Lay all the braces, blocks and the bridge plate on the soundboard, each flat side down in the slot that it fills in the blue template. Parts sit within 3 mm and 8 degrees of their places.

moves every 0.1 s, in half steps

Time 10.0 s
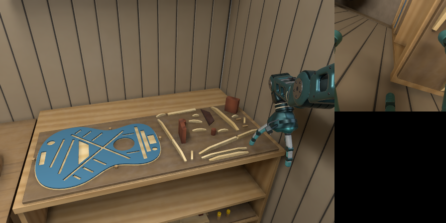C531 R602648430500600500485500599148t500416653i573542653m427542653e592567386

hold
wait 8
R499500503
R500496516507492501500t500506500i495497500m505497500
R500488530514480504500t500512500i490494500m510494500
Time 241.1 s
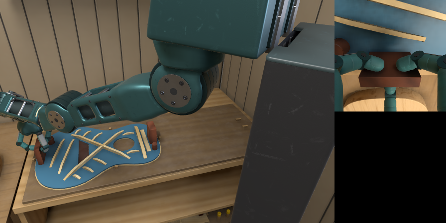C531 R383651429502600500477501403023t500481635i516509634m481511635e437583386

Rt500493502i506503502m497502501
Rt500492502i507504502m495503501
Rt500494502i507504502m495503501
Ri503502501
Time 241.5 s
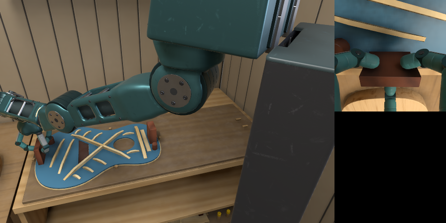C531 R383651429502600500477501403036t500473637i523513636m477513636e437583386

Rt500499500m499501500
hold
R500488500
R500466500
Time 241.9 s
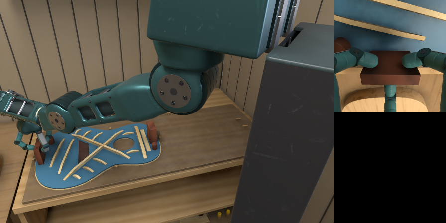C531 R383650429502600500477501403039t500472637i524514637m476514636e438584386

R505450497500498500500
R517442490500494500500
R531440481500488500500
R543438474500482500500
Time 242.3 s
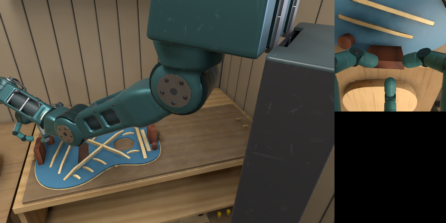C531 R388636427501600501483501401039t500472637i524514637m476514636e442592383

R550440470499478498500
R553442468499476498500
R548452471499478498500
R538470477499482498500
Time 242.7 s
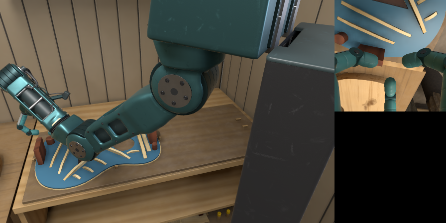C531 R398625421501600501499501400039t500472637i524514637m476514636e448602380

R524484485499488498500
hold
hold
hold
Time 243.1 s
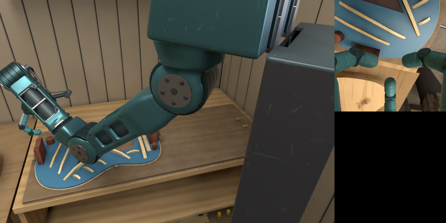C531 R400624419501600501503501400039t500472637i524514637m476514636e450604379

hold
hold
hold
hold
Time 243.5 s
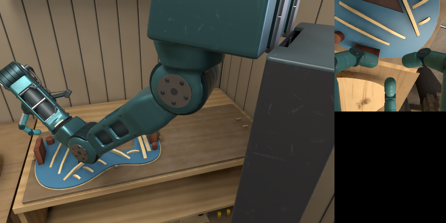C531 R400623419502600501503501400039t500472637i524514637m476514636e450604380

hold
hold
hold
hold
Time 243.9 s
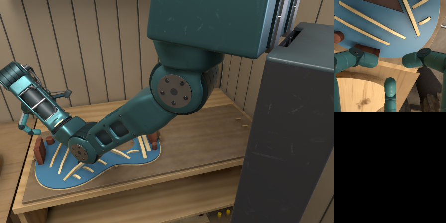C531 R400624419502600501503501400039t500472637i524514637m476514636e450604380

done
